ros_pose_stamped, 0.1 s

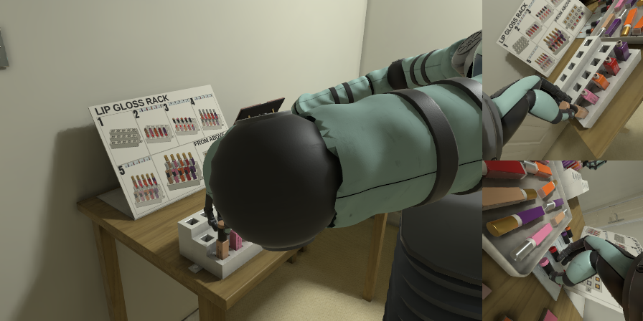R 551 -330 43, 35 -11 -93, 31 95 0, 25, tips 13 21 104, 18 59 105, 4 58 105. L 489 135 102, -1 1 -100, -87 50 2, 10, tips 13 -26 105, 19 -48 106, 3 -48 106. Base. Camera 224 652 466, 37 -85 -37, -92 -40 0
right_pose: {position: {x: 0.5508, y: -0.3302, z: 0.0432}, orientation: {x: 0.152, y: 0.970, z: -0.028, w: 0.187}}
right_gripper: {position: 0.0249}
right_thumb: {thumb_x: 0.0131, thumb_y: 0.0209, thumb_z: 0.1044}
right_index: {index_x: 0.0176, index_y: 0.0587, index_z: 0.1052}
right_middle: {middle_x: 0.0038, middle_y: 0.0582, middle_z: 0.1051}
left_pose: {position: {x: 0.4894, y: 0.1345, z: 0.1024}, orientation: {x: 0.499, y: -0.866, z: -0.008, w: 0.003}}
left_gripper: {position: 0.0101}
left_thumb: {thumb_x: 0.0125, thumb_y: -0.0257, thumb_z: 0.1047}
left_index: {index_x: 0.0189, index_y: -0.0484, index_z: 0.1063}
left_middle: {middle_x: 0.0029, middle_y: -0.0482, middle_z: 0.1055}
base: {forward: 0.0000, left: 0.0000, turn_left: 0.000}

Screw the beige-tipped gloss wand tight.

right_pose: {position: {x: 0.5510, y: -0.3305, z: 0.0429}, orientation: {x: 0.152, y: 0.970, z: -0.028, w: 0.187}}
right_thumb: {thumb_x: 0.0129, thumb_y: 0.0210, thumb_z: 0.1045}
right_index: {index_x: 0.0176, index_y: 0.0589, index_z: 0.1057}
right_middle: {middle_x: 0.0037, middle_y: 0.0586, middle_z: 0.1051}
left_pose: {position: {x: 0.4887, y: 0.1355, z: 0.1010}, orientation: {x: 0.325, y: -0.946, z: -0.005, w: 0.006}}
left_gripper: {position: 0.0000}
left_thumb: {thumb_x: 0.0137, thumb_y: -0.0408, thumb_z: 0.0997}
left_index: {index_x: 0.0173, index_y: -0.0366, index_z: 0.1021}
left_middle: {middle_x: 0.0032, middle_y: -0.0439, middle_z: 0.1036}
